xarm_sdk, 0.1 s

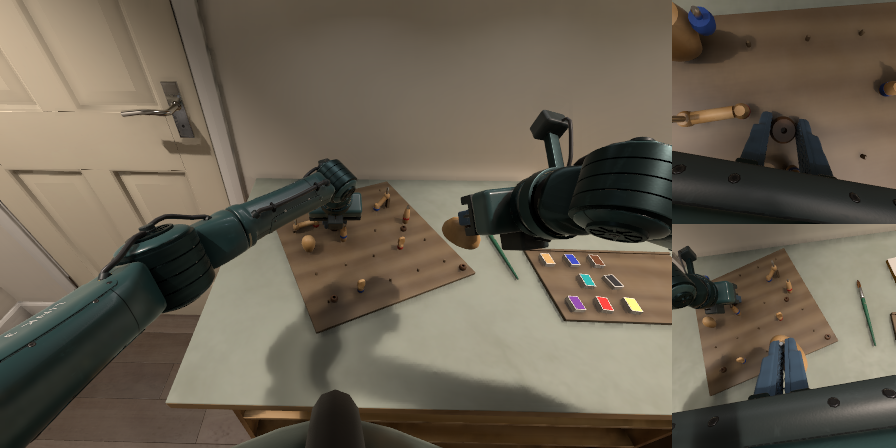R 446 -196 226, 70 12 -70, 17 -99 0, 4. L 665 2 24, 47 1 -88, 2 -100 0, 28. Base. Head 0 41. Camera 113 0 505, 75 0 -66, 0 -100 0
right.set_servo_cartesian([445.6, -195.8, 226.5, -179.6, -45.2, 9.6])
right.set_gripper_position(33)
left.set_servo_cartesian([664.9, 2.4, 24.2, -179.8, -27.8, 1.3])
left.set_gripper_position(215)
base.move(0.0, 0.0, 0.0)
head.move(-0.1, 41.2)

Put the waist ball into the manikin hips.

right.set_servo_cartesian([445.6, -195.8, 226.6, -179.6, -45.2, 9.6])
right.set_gripper_position(4)
left.set_servo_cartesian([664.9, 1.9, 39.2, -179.8, -27.8, 1.4])
left.set_gripper_position(2)
base.move(0.0, -0.1, 0.0)
